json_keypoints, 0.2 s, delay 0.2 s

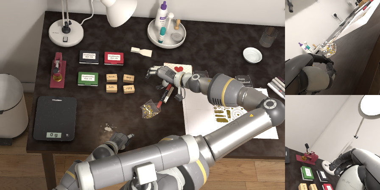R 505 -442 1007, 44 16 -89, 88 10 45, 46, tips 12 10 105, 18 69 105, 3 69 105, -11 69 102, -23 71 92. L 457 -255 774, 6 -37 -93, -16 91 -38, 0, tips 27 -65 80, 25 -92 102, 5 -33 54, -8 -32 50, -18 -32 46. Camera -20 426 2360, 31 -48 -82, -72 -68 12
{"right": {"points": [452.4, -461.2, 1113.6, 475.6, -445.3, 992.4, 533.8, -438.5, 1022.3], "thumb": [12.5, 10.2, 104.5], "index": [17.8, 68.6, 105.1], "middle": [3.1, 68.6, 105.1], "ring": [-10.7, 69.1, 102.1], "little": [-23.1, 70.6, 92.0]}, "left": {"points": [449.7, -210.3, 884.8, 455.7, -245.6, 769.9, 459.0, -263.9, 777.4], "thumb": [27.3, -65.5, 79.6], "index": [24.7, -91.7, 102.2], "middle": [4.6, -33.4, 53.6], "ring": [-8.4, -31.9, 49.6], "little": [-18.4, -31.7, 45.6]}}

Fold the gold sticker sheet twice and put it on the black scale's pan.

{"right": {"points": [475.6, -474.1, 1097.7, 484.8, -467.8, 973.7, 547.0, -471.5, 995.7], "thumb": [12.6, 9.9, 104.6], "index": [17.8, 68.8, 105.1], "middle": [3.1, 68.7, 105.1], "ring": [-10.7, 69.3, 102.1], "little": [-23.0, 70.7, 92.0]}, "left": {"points": [449.1, -210.3, 884.7, 455.0, -245.6, 769.7, 458.3, -263.8, 777.2], "thumb": [27.3, -65.7, 79.3], "index": [24.6, -91.7, 102.2], "middle": [4.1, -33.3, 53.5], "ring": [-8.4, -32.0, 49.4], "little": [-18.5, -31.1, 46.2]}}
